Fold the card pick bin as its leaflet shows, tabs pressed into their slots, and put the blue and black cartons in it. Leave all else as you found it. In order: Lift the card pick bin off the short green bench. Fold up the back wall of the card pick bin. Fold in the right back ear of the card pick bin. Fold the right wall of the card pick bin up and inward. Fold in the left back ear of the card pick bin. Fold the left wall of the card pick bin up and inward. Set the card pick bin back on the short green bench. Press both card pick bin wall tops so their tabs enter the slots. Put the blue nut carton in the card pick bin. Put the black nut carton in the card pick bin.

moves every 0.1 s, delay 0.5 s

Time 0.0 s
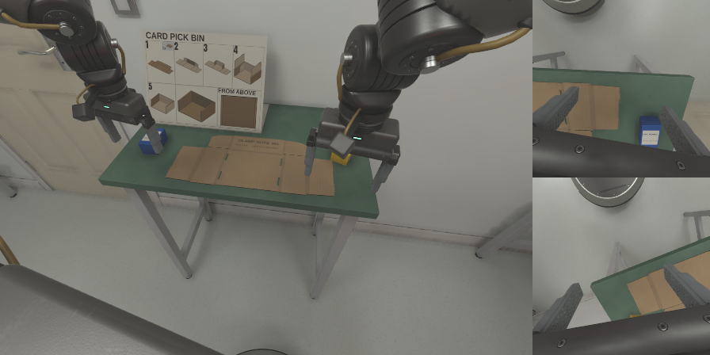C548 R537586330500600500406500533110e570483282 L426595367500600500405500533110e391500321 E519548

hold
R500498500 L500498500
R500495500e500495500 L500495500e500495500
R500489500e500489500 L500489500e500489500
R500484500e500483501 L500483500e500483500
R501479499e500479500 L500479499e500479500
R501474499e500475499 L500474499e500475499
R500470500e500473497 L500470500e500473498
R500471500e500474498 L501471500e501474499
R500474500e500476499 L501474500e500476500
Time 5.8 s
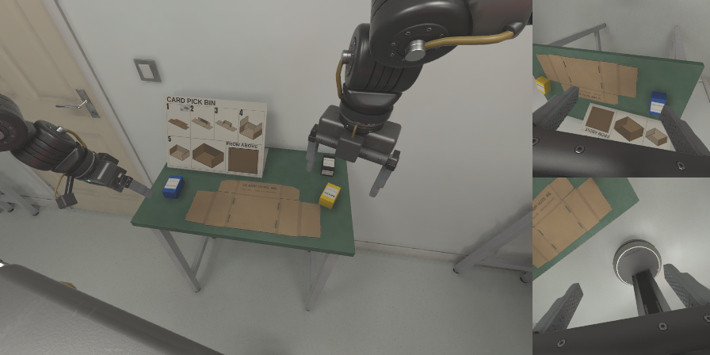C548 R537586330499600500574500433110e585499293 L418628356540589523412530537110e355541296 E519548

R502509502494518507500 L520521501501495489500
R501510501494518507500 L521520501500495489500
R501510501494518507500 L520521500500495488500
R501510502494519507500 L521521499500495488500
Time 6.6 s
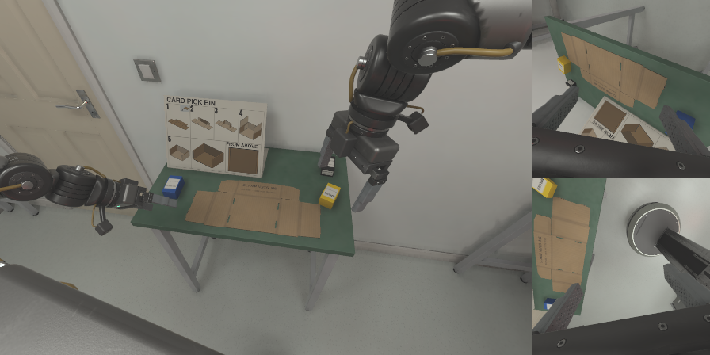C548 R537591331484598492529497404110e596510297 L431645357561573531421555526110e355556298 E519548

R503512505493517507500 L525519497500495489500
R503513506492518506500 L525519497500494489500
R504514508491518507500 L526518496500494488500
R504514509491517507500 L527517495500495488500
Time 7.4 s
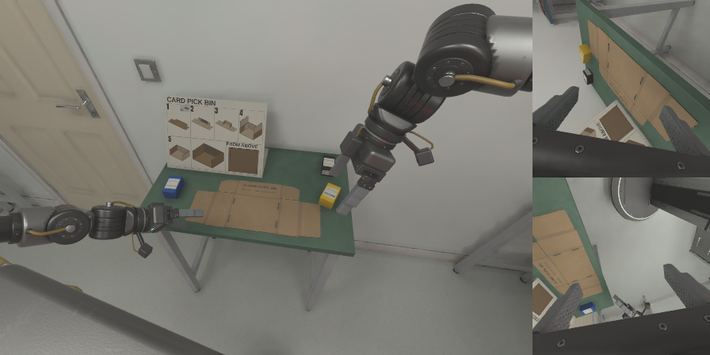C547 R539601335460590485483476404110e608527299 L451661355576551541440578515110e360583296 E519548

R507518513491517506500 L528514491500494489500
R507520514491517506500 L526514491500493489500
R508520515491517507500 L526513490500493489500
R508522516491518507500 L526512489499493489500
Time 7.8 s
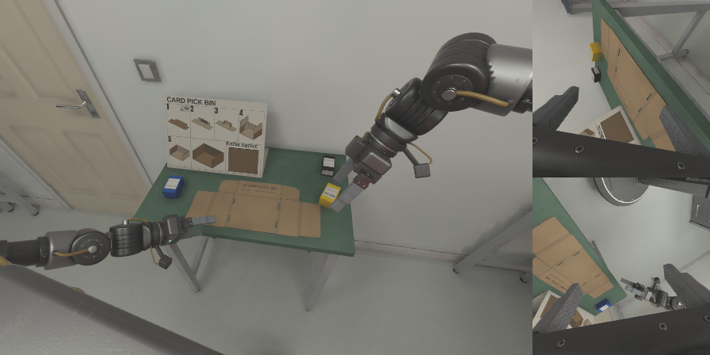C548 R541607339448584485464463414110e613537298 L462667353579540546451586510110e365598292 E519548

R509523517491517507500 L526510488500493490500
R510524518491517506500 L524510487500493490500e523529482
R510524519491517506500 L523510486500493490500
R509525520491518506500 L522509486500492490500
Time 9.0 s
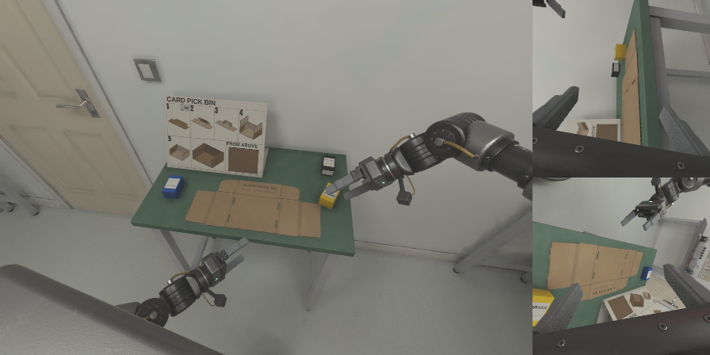C548 R551632358425566501438429468110e616568297 L487678339573510567485599501110e391632269 E519548

R507530516491517506500 L504504480500489495500
R505524513493514505500 L502504483500490497500
R503518509494511504500 L501502487501492498500
R502509506 L500501492
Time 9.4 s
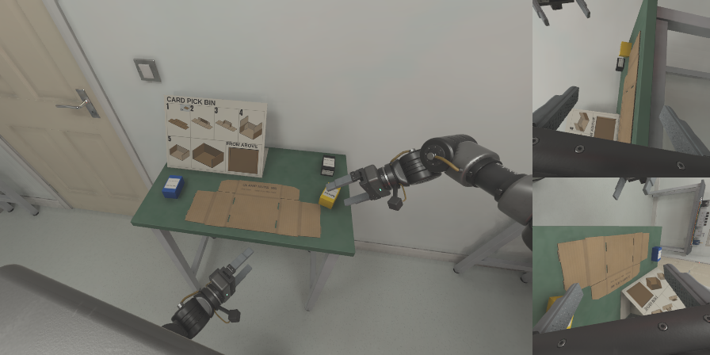C548 R554644366421561510439422492110e610577297 L492680332564504577494600500110e402638257 E519548

hold
hold
R500500501
hold
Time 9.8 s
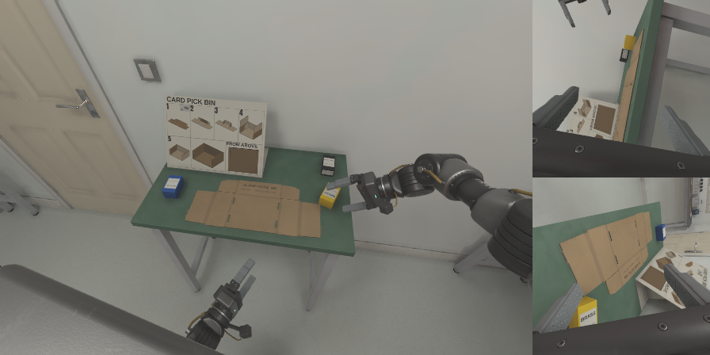C547 R556654371420556519445417513110e604585298 L493682325553500585499600500110e410641247 E519548

hold
hold
B502500505
B508500518
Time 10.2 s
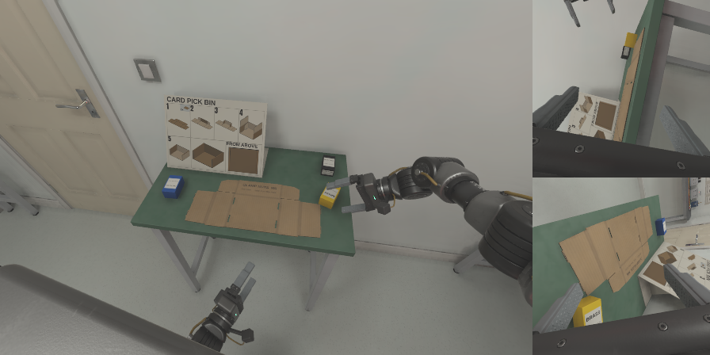C548 R556654371420556520445417514110e603585298 L493682325552500585500600500110e411641245 E519548

R499500500 B515501537
R498501502 L499501502 B522501554
R497502504 B525501561
B526501561
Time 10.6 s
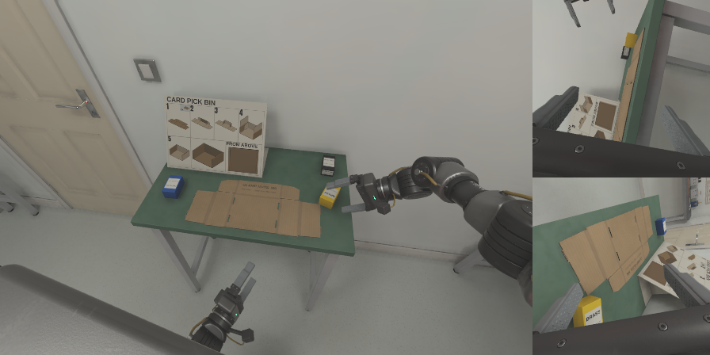C547 R557654372420556520445417513110e603585298 L493682325552500585500600501110e411641246 E519548

B522501553
B517501540
R501499497 B508500519
R502499497
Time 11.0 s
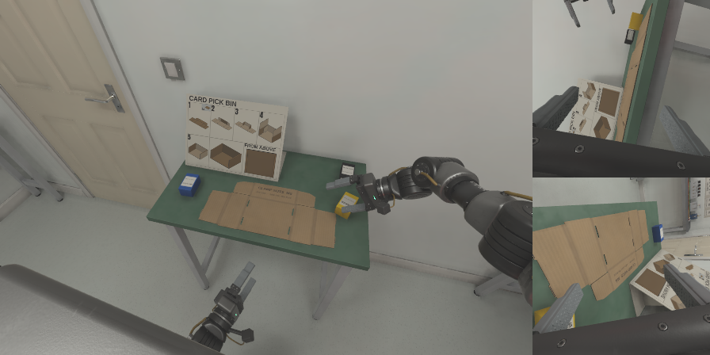C547 R556654371420556520445417513110e602585299 L492682325552500585499600500110e411641245 E519548

R503499497 L502499498
hold
hold
hold
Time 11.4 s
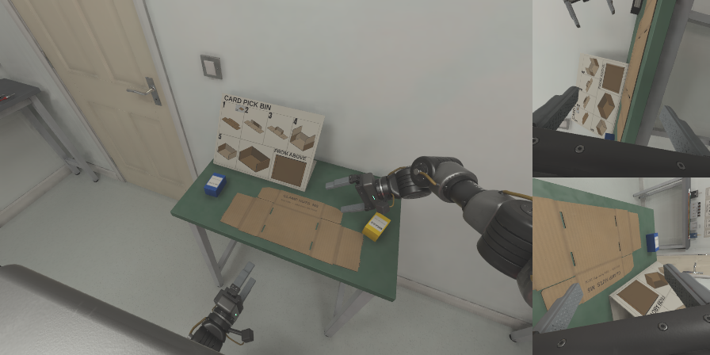C548 R556654371420556519445417514110e602585298 L493682325553500585500600500110e411641244 E519548

hold
hold
hold
hold
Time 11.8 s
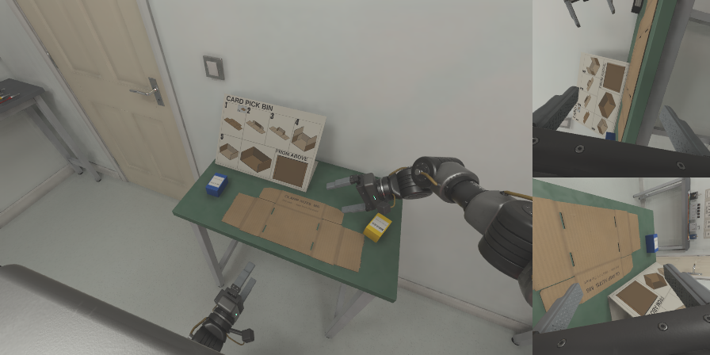C547 R556654371420556520445417513110e603585299 L493682325552500585499600500110e411641245 E519548

hold
E499500
E484505
E458512
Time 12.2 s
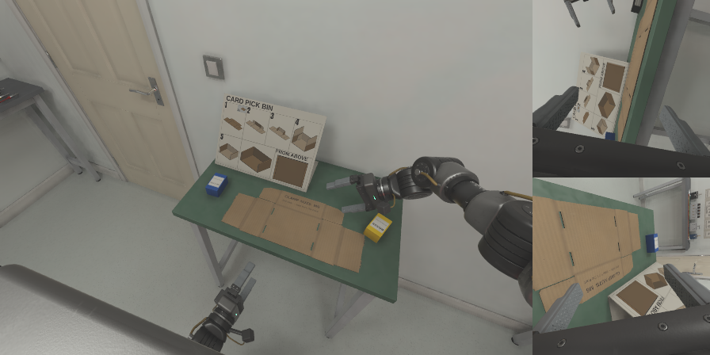C547 R556654371420556520445417513110e603585299 L493682325552500585500600500110e411641245 E519548

E433520
E425522
E440518
hold
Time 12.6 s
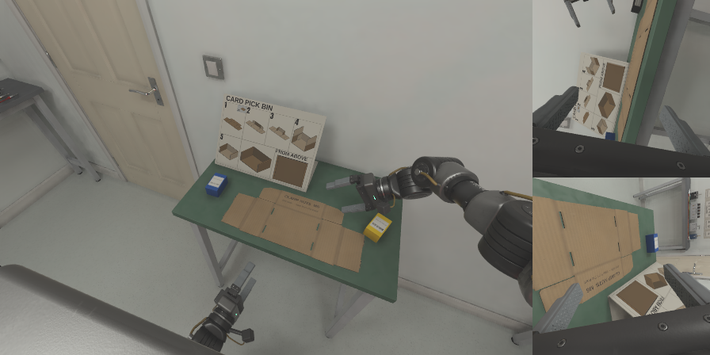C548 R553654373419556518445417512110e601585301 L490682325550500586500600500110e411641243 E518548

hold
hold
hold
hold
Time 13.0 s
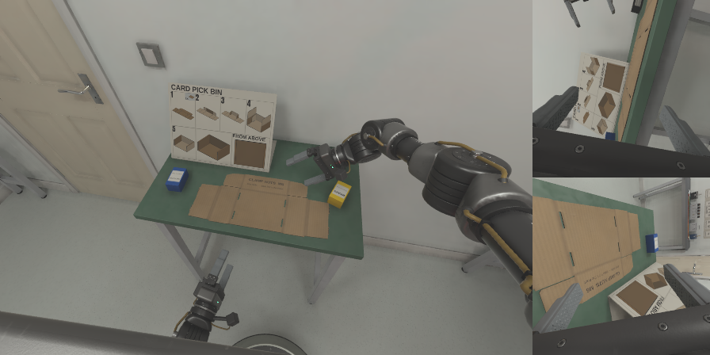C553 R514653383417556495444417497110e579584327 L466680319525500597499600500110e412640219 E502553

hold
R487504501500505500500 L506503501500499500488
R475509502500510500500 L513506503500498500475
R465512502500514500500 L519509504500497500500
R464512503500516500500 L519510505500496500477
R461512504500517500500 L520511505500496500500
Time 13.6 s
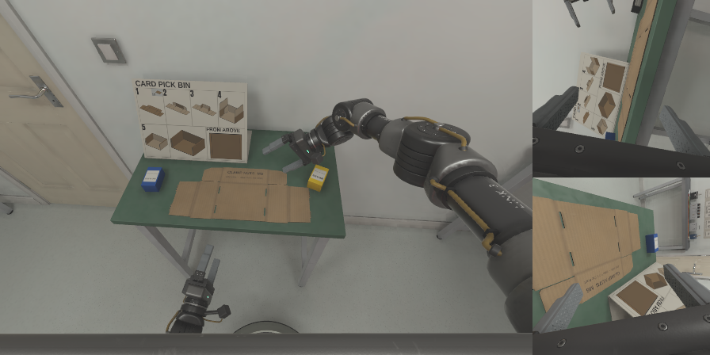C553 R509653383418556492444417495110e576584329 L464680318522500598499600500110e413640216 E500553

R460512504500517500500 L520511505500496500485
R460512504501517500500 L520510504500496500500
R461513503501516500500 L519510505499496500488
R463512503501516500500 L519509504499496499500
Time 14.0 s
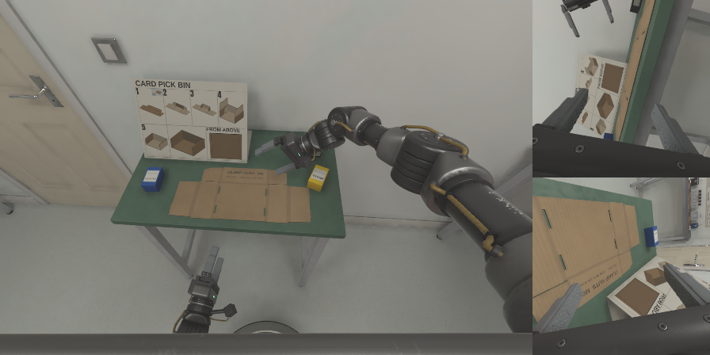C553 R499656384418556503444417502110e577592326 L469683319519500598499600500078e421642218 E500553

R468511503500514500500e479515490 L517509504
R479507501500510500500e486509494 L511506502500498500500
R490503500
R498500500
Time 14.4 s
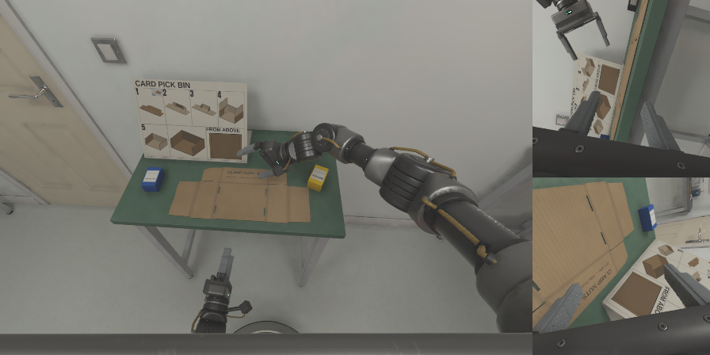C553 R485661385420557521445418514110e572602321 L476687321514500599500600500050e433644220 E500553

L500500500
hold
R500506500 L501500502
R500516500 L501500506
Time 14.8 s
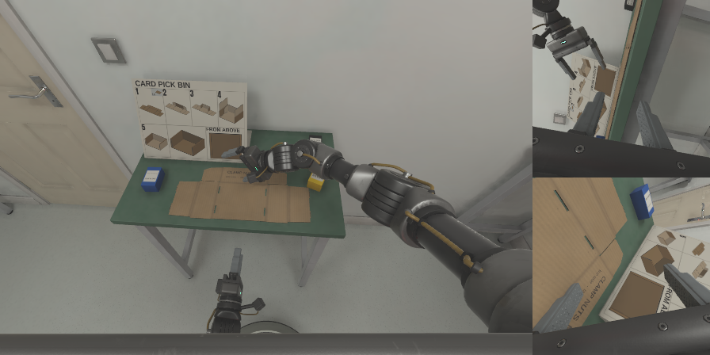C553 R474664386425557533448418523110e566606318 L482690322510500599500600500045e441644222 E500553

R500525500 L501500510
R500530500 L500500511
R500527500 L501501512
R500519499 L501501512
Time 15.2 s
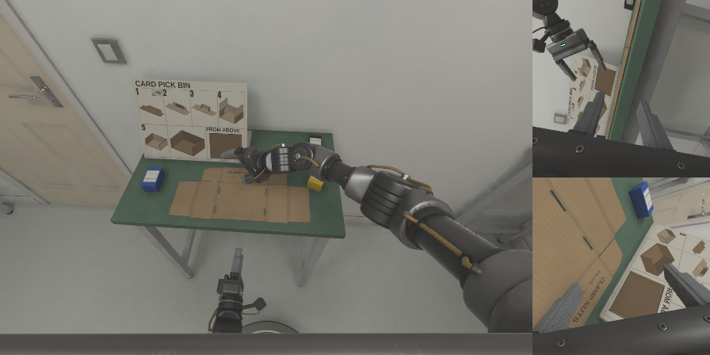C553 R474664386425557533448418523110e565606318 L482690322510500599500600500045e441644222 E500553

R500509499 L502500513
R500504496 L502500512
R499504486 L502500513
R498504471 L501500515
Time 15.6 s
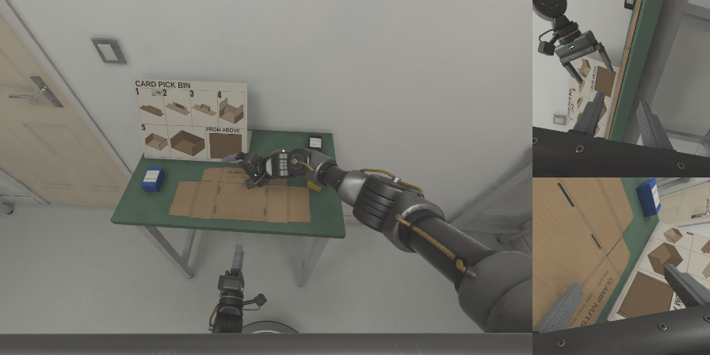C553 R474674386424557533448418523110e558608316 L482690326510500599500600500045e442645225 E500553

R498504459 L501500516
R498504454e534524480 L502500515
R498504455 L502500514
R498504458 L502500514
